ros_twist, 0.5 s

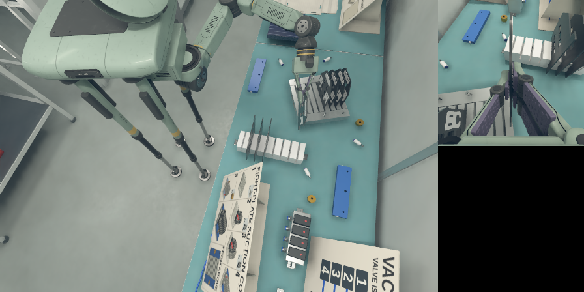R 677 -100 165, 2 -76 -65, -100 -3 0, 2. Base. Camera 501 -627 947, -15 37 -91, 99 8 -13

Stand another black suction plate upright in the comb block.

twist: {linear: {x: 0.036, y: 0.058, z: -0.019}, angular: {x: -0.33, y: -0.01, z: 0.07}}
gripper: {position: 0.000}
cmd_vel: {linear: {x: 0.000, y: 0.000}, angular: {z: 0.000}}
